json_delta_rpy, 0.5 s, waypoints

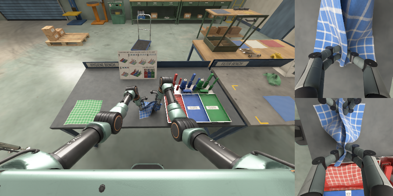R 604 -84 106, 1 15 -99, 100 -2 0, 0, tips 0 -8 145, 12 8 145, -12 8 145. L 601 40 26, -1 -30 -96, -100 -1 1, 9, tips 0 11 145, 12 -15 146, -12 -14 146. Base. Head 0 52. Camera 131 0 774, 61 0 -79, 0 -100 0

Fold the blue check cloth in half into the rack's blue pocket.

{"right": {"position": {"x": -0.3, "y": 0.0, "z": 0.4}, "thumb": {"thumb_x": 0.0, "thumb_y": 4.4, "thumb_z": -1.6}, "index": {"index_x": 0.0, "index_y": -5.2, "index_z": -2.3}, "middle": {"middle_x": 0.0, "middle_y": -5.1, "middle_z": -2.1}}, "left": {"position": {"x": 0.1, "y": 1.4, "z": 0.6}, "grip": 0.00, "thumb": {"thumb_x": 0.0, "thumb_y": -7.5, "thumb_z": -1.8}, "index": {"index_x": 0.0, "index_y": 12.4, "index_z": -3.3}, "middle": {"middle_x": 0.0, "middle_y": 11.4, "middle_z": -3.2}}, "base": {"forward": 0.1, "left": 0.0, "turn_left": 0.0}, "head": {"pan": 0.0, "tilt": 0.1}}
